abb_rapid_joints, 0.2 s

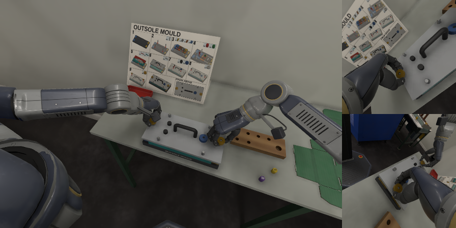R joints 28 73 -85 74 107 -78 -72, 461 -35 76, 0 0 -100, -41 91 0, 21, tips 15 29 124, 24 64 125, 6 65 125, -10 41 57, -22 41 52. L joints 69 88 -108 115 50 -48 52, 460 235 76, -1 1 -100, -98 18 1, 21, tips 15 -28 124, 24 -65 125, 5 -64 124, -10 -42 56, -22 -42 51. Torso joints 568. Base. Camera 105 27 604, 60 22 -77, 34 -94 0
T_ROB_R: MoveAbsJ [27.6,72.7,-84.7,74.4,106.7,-77.6,-72.4], vmax, fine, tool0;
T_ROB_R: g_MoveTo 20.6;
T_ROB_R: Set_thumb [15.1,28.7,124.0];
T_ROB_R: Set_index [24.2,63.6,125.4];
T_ROB_R: Set_middle [6.2,65.1,125.0];
T_ROB_R: Set_ring [-10.1,41.4,56.7];
T_ROB_R: Set_little [-21.6,41.0,51.7];
T_ROB_L: MoveAbsJ [68.6,87.9,-108.4,114.9,50.3,-48.0,52.4], vmax, fine, tool0;
T_ROB_L: g_MoveTo 20.9;
T_ROB_L: Set_thumb [15.2,-28.3,123.9];
T_ROB_L: Set_index [24.1,-64.6,125.4];
T_ROB_L: Set_middle [5.3,-63.6,124.3];
T_ROB_L: Set_ring [-10.3,-42.0,56.2];
T_ROB_L: Set_little [-21.9,-41.8,51.2];
Set_torso [567.7];
Set_base [0.0,0.0,0.0];

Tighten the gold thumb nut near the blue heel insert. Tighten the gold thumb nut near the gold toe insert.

T_ROB_R: MoveAbsJ [33.4,71.8,-86.8,82.7,101.1,-67.9,-55.5], vmax, fine, tool0;
T_ROB_R: g_MoveTo 6.1;
T_ROB_R: Set_thumb [17.3,50.5,117.1];
T_ROB_R: Set_index [21.8,50.7,121.3];
T_ROB_R: Set_middle [6.2,54.1,121.1];
T_ROB_R: Set_ring [-10.1,43.4,55.7];
T_ROB_R: Set_little [-21.4,41.6,51.4];
T_ROB_L: MoveAbsJ [68.2,96.0,-114.4,110.6,68.7,-30.5,28.3], vmax, fine, tool0;
T_ROB_L: g_MoveTo 5.6;
T_ROB_L: Set_thumb [16.2,-49.3,116.9];
T_ROB_L: Set_index [22.1,-53.6,121.4];
T_ROB_L: Set_middle [5.4,-55.2,121.3];
T_ROB_L: Set_ring [-10.5,-42.1,55.9];
T_ROB_L: Set_little [-21.4,-41.7,51.5];
Set_torso [570.0];
Set_base [0.0,-0.1,0.0];
